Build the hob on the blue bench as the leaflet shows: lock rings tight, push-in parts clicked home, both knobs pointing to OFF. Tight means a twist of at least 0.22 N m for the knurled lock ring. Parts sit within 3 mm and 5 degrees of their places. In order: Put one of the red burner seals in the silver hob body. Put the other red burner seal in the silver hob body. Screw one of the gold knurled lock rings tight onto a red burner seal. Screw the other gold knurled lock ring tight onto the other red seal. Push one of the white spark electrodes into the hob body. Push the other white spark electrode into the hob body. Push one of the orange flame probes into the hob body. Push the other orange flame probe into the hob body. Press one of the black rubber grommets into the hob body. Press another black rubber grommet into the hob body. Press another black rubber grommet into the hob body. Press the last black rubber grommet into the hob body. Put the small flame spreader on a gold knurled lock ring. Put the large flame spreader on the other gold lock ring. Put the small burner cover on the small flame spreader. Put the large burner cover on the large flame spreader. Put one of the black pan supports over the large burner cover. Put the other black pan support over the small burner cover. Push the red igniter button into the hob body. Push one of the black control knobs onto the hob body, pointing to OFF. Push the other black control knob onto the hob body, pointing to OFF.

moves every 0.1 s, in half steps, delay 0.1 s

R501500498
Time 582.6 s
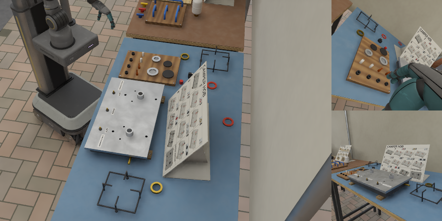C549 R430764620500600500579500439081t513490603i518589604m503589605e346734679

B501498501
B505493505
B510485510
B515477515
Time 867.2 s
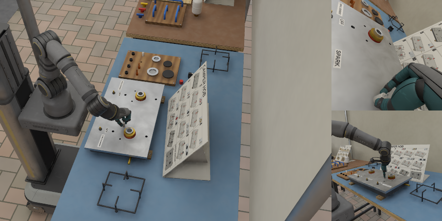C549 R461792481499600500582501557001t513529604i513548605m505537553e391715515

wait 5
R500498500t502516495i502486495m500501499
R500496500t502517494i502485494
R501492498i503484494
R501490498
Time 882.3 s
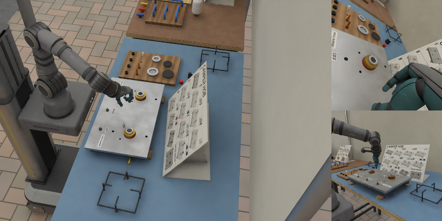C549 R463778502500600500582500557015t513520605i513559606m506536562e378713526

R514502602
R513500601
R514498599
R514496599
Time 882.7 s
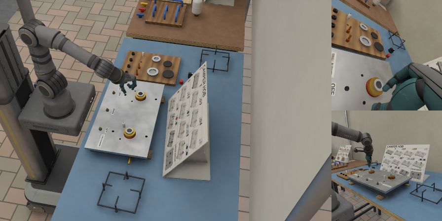C549 R465778521500600500582500557015t513520605i513559606m506536562e373714530

R514498599
R513500601
R514502602
R515502605
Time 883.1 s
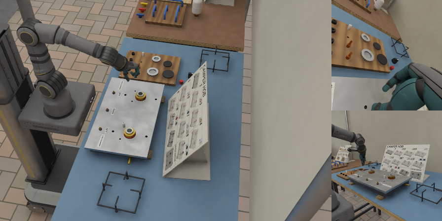C549 R467778540500600500582500557015t513520605i513559606m506536562e372714532

R513500604
R512500603
R510500601
R513500601
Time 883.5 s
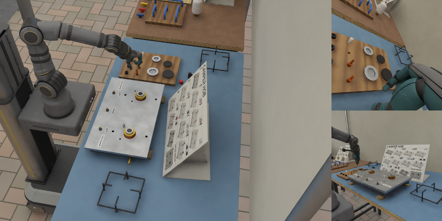C549 R470778559500600499582500557015t513520605i513559606m506536562e374714532

R514500602
R514500602
R514502599
R514506597
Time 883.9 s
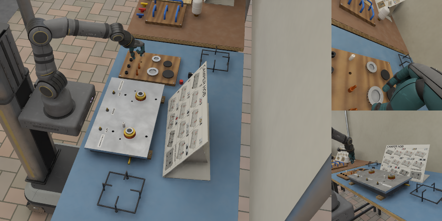C549 R472778578500600499582501557015t513520605i513559606m506536562e382714531

R515516595
R515526595
R516532594
R515536592
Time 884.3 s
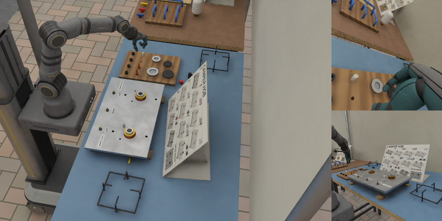C549 R475782596500600500582500557015t513520605i513559606m506536562e397716529

R514546581
R511558566
R508574538
R504580517
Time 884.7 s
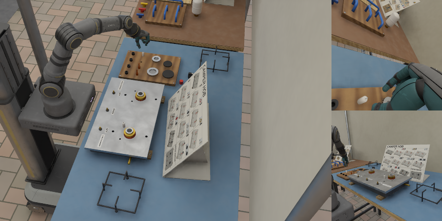C549 R477792609500600500582500557015t513520605i513559606m506536562e409721535

R500570500
R498548499
R498526499
hold
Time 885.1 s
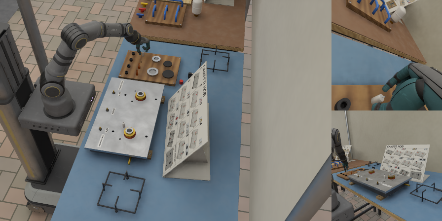C549 R477803610500600500582500557015t513520605i513559606m506536562e412723537

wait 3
R500498497
R501498496
R499498494
hold
